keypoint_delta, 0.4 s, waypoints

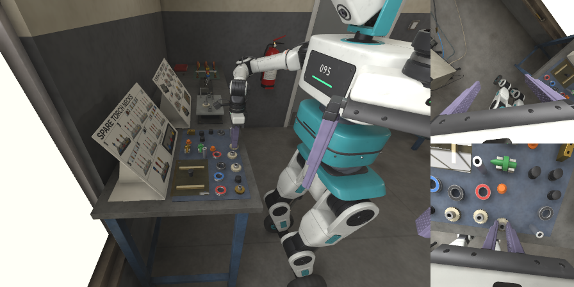R 90 518 717, 0 100 0, -5 0 100, 22. L 205 219 173, 0 100 0, -84 0 55, 128. Base. Camera 542, 0 59 81, 100 -1 0

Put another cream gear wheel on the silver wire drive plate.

R500489500501501507501500495 L500500500500500500500500500 B500500500
